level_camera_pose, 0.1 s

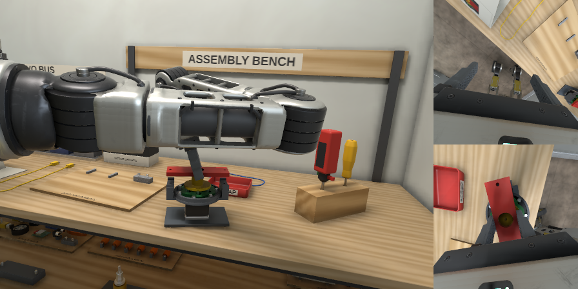R -35 203 622, 29 96 5, 12 2 -99, 43. L -585 38 686, 0 100 0, 97 0 25, 110. Base. Camera 1176, 1 22 98, 100 -5 0
R491551405529596505512502401043 L354509422500600500597500525110 B500500500

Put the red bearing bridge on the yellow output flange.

R491552406528596504512501401033
